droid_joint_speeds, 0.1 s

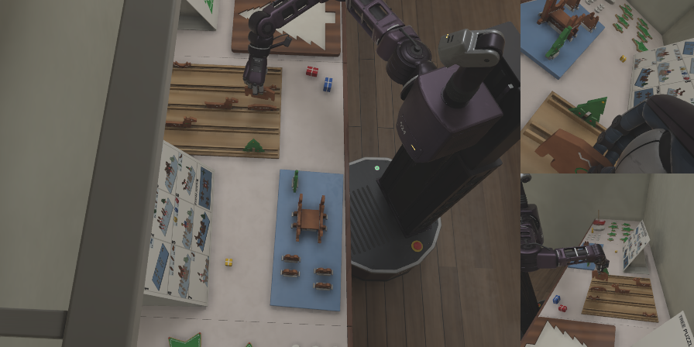R joints 99 87 -106 100 120 -57 -55, 413 -349 152, 1 1 -100, 54 84 1, 5, tips 13 31 104, 20 48 105, 5 48 105, -8 35 49, -18 34 45. Torso joints 655. Base. Camera 709 400 1485, -14 -34 -93, -93 36 0

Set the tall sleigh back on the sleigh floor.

[-0.01, -0.03, -0.01, -0.06, 0.04, 0.00, -0.05, 1.00, 0.000, 0.000, 0.000, 0.000, 0.000, 0.000, 0.008, -0.011, -0.007, 0.000, 0.000, 0.000, -0.003, 0.009, -0.006, 0.000, -0.078, 0.076, -0.22]
